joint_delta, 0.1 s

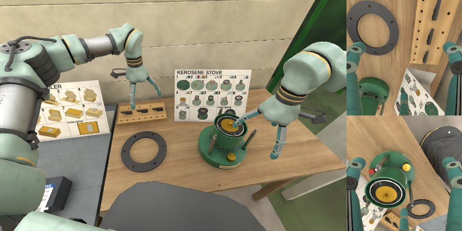R joints 104 47 -96 116 -115 110 79, 440 -218 260, 0 0 -100, -69 72 0, 142, tips 0 -82 147, 71 40 147, -71 41 147. L joints 102 37 -101 78 -114 107 60, 581 261 240, 0 0 -100, 58 81 0, 142, tips 0 82 146, 71 -41 146, -71 -41 146. Torso joints 403. Base. Camera 106 16 639, 68 14 -72, 20 -98 0

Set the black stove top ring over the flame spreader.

R495492504508499498518500t500505500i496498500m504498500 L499508499511500497495499t500494500i495503500m505503500
